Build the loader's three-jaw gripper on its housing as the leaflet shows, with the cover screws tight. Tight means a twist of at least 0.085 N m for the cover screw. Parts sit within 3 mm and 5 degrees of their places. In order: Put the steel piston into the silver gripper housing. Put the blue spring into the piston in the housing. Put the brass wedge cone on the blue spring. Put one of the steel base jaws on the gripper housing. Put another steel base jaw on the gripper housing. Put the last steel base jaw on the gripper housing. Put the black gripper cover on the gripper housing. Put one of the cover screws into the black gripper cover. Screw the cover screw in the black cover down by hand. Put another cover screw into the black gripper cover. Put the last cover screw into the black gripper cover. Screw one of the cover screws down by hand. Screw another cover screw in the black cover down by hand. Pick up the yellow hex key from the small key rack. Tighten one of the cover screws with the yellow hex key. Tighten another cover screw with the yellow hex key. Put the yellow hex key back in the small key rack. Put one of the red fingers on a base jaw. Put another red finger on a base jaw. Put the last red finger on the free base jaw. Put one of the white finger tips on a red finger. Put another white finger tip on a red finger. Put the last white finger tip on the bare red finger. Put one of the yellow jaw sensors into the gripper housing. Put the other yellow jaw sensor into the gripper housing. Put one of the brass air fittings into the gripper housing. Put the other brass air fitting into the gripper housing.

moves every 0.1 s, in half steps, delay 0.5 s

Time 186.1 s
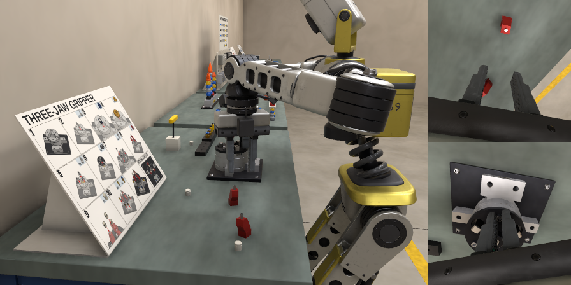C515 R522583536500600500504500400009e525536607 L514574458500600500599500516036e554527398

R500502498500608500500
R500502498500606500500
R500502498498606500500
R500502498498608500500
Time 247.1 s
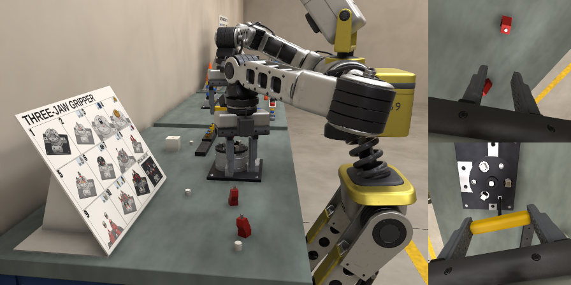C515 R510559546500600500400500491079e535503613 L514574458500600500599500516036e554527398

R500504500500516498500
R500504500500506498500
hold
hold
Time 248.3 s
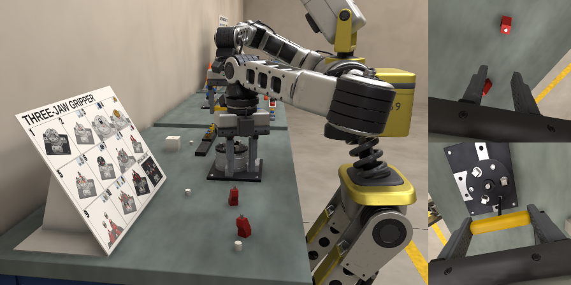C515 R510559546500600500402500518079e536500613 L514574458500600500599500516036e554527398

hold
hold
R500504500498512498500
R500504500498522500500
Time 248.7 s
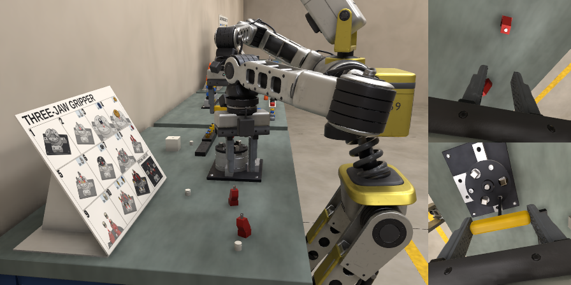C515 R510559545500600500402500522079e536500613 L514574458500600500599500516036e554527398

R500504500498516500500
hold
R500504498500502498500
hold
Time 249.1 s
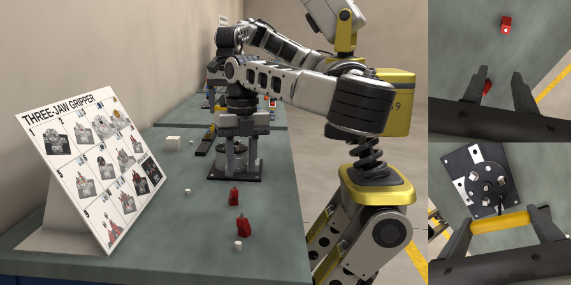C515 R510559545500600500405500530079e536500613 L514574458500600500599500516036e554527398

hold
R500504500498512500500
R500504500498522500500
R500504500498516500500
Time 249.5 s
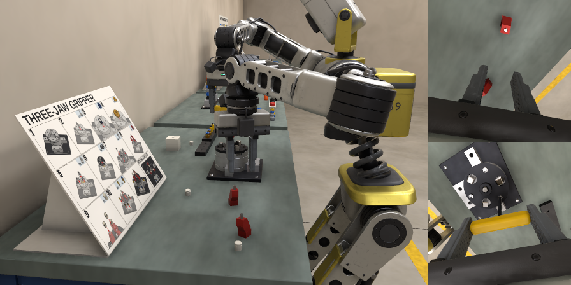C515 R510559546500600499408500539079e536499613 L514574458500600500599500516036e554527398

hold
hold
R500504498500512500500
R498504500500522500500
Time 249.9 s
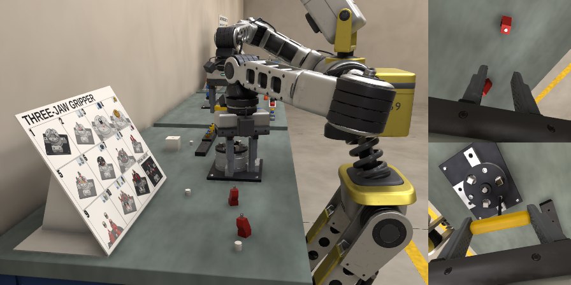C515 R510559546500600500410500544079e536499613 L514574458500600500599500516036e554527398

R498504500500516500500
hold
hold
R500504500500512500500
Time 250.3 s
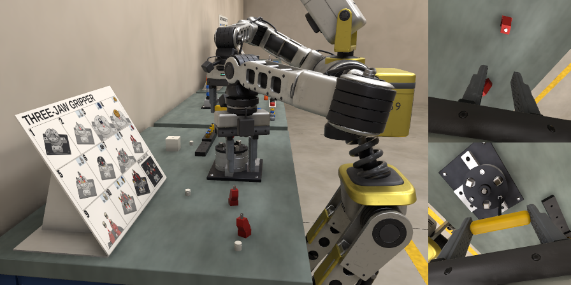C515 R510559546500600499413500548079e537499613 L514574458500600500599500516036e554527398

R498504500500522500500
R498504500500516500500
hold
hold
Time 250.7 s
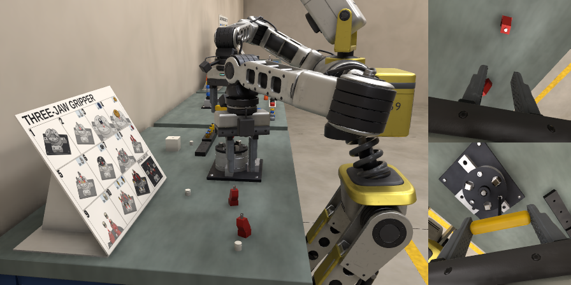C515 R510559546500600500418500557079e537498612 L514574458500600500599500516036e554527398

R500504500500512500500
R500504500500522500500
R500504500500516500500
R500504500500506500500
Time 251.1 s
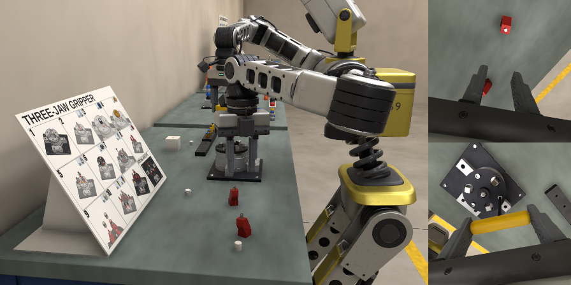C515 R510559546500600500424501565079e537498612 L514574458500600500599500516036e554527398

hold
hold
R500504500500512500500e504492499
R500504500500522500500
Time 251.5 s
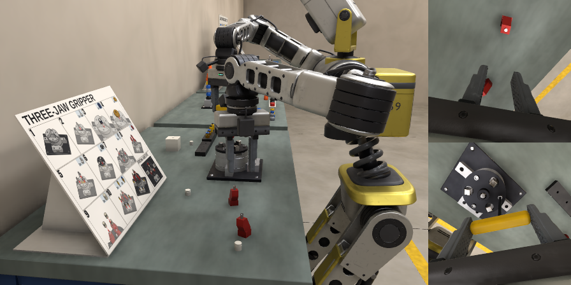C515 R510559546500600500430501571079e537497612 L514574458500600500599500516036e554527398

R500504500500516500500
hold
hold
R498504500500512500500
